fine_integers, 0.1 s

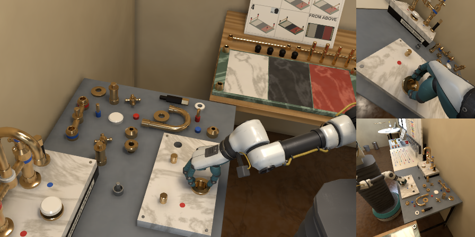R 305 -363 54, 0 0 -100, 98 -18 0, 33, tips 15 21 125, 24 69 125, 6 70 125, -10 40 66, -22 39 59. Base. Camera 504 299 938, -12 -72 -69, -99 9 8
30530,-36281,5356,24111,20136,61,3348,1520,2140,12476,2375,6936,12550,617,7040,12528,-967,3987,6561,-2169,3887,5928,0,0,0

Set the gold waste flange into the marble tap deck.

30442,-36329,5023,24130,20134,38,3020,1516,2429,12426,2340,6828,12518,617,6857,12484,-967,4037,6607,-2157,3887,5934,7,-5,1
